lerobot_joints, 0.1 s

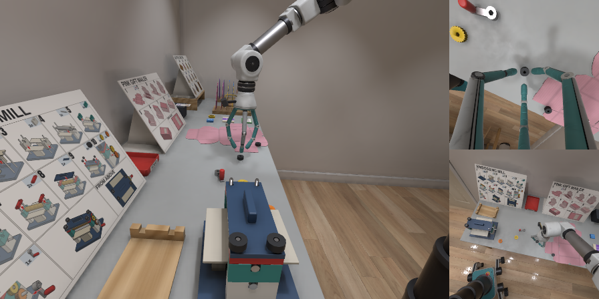R joints 67 97 -106 93 -90 51 -72, 283 -581 53, 0 0 -100, -36 -93 0, 38, tips 0 -25 200, 22 13 200, -22 13 199. Torso joints 467. Base. Camera 633 127 364, -34 -86 -38, -93 35 5
{"j1.pos": 67.3, "j2.pos": 96.6, "j3.pos": -106.5, "j4.pos": 93.0, "j5.pos": -89.9, "j6.pos": 50.6, "j7.pos": -72.4, "grip.pos": 22, "thumb_x.pos": 0.0, "thumb_y.pos": -25.1, "thumb_z.pos": 199.8, "index_x.pos": 22.3, "index_y.pos": 12.6, "index_z.pos": 199.7, "middle_x.pos": -22.2, "middle_y.pos": 12.7, "middle_z.pos": 199.5, "t1.pos": 467.1, "forward.pos": 0.0, "left.pos": 0.0, "turn_left.pos": 0.0}

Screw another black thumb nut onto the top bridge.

{"j1.pos": 65.3, "j2.pos": 93.8, "j3.pos": -108.7, "j4.pos": 90.0, "j5.pos": -88.6, "j6.pos": 46.4, "j7.pos": -73.0, "grip.pos": 22, "thumb_x.pos": 0.0, "thumb_y.pos": -24.5, "thumb_z.pos": 199.6, "index_x.pos": 22.6, "index_y.pos": 12.2, "index_z.pos": 199.5, "middle_x.pos": -21.7, "middle_y.pos": 13.5, "middle_z.pos": 199.4, "t1.pos": 467.1, "forward.pos": -0.1, "left.pos": 0.2, "turn_left.pos": 0.0}
